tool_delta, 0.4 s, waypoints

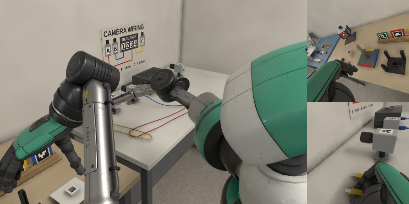R -319 600 1032, -58 76 29, 45 0 90, 2, tips 16 34 123, 16 58 124, 6 44 69, -10 40 61, -21 40 55. L -197 317 351, 0 100 0, 99 0 17, 96, tips 15 12 123, 21 -106 124, 4 -106 125, -13 -107 122, -28 -104 102. Base. Camera 612, 0 43 90, 100 0 0

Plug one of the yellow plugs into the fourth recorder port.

R503499493500500500498t499503499i500496498m500500497r500501497l500501497 L500500500 B500500500
